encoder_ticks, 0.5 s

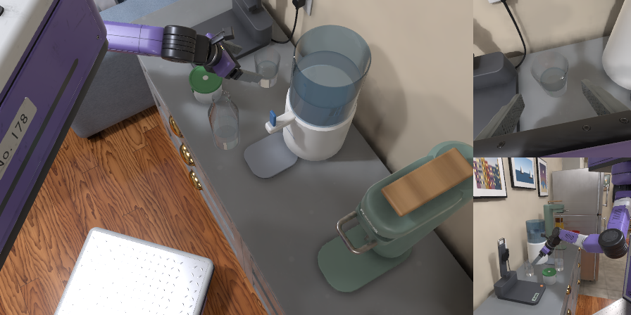R joints 143 -58 -73 116 -25 -60 132, 775 -290 123, 47 -46 -75, -70 -72 0, 97. Torso joints 530. Camera 63 -511 1164, 38 15 -91, 28 -96 -4
3675,1385,1219,3374,1760,1361,3552,97,530

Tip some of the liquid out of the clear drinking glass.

3709,1395,1195,3340,1755,1362,3559,97,531
